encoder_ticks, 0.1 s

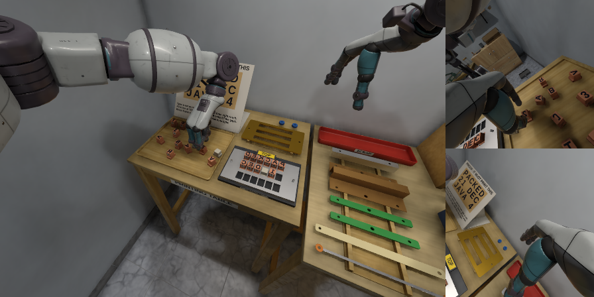R joints 88 64 -28 119 -115 95 -142, 685 -369 254, 0 0 -100, 100 0 0, 119, tips 21 -14 152, 30 130 154, 6 130 154. L joints 130 19 -107 83 118 -107 -147, 694 47 61, 0 0 -100, 87 -49 0, 14, tips 22 -34 153, 23 -83 155, 8 -54 93. Torso joints 338. Base. Head -3 46. Camera 244 -4 488, 70 -3 -72, -5 -100 0
3047,2780,1733,3401,737,3127,431,119,21,-14,152,30,130,154,6,130,154,3530,2264,827,2991,3394,828,375,14,22,-34,153,23,-83,155,8,-54,93,338,0,0,2048,2016,2569

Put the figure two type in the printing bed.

3047,2780,1733,3401,736,3127,430,119,21,-13,152,30,130,154,6,130,155,3527,2263,827,2988,3392,829,373,14,22,-34,153,23,-82,155,8,-54,93,338,0,0,2048,2016,2569
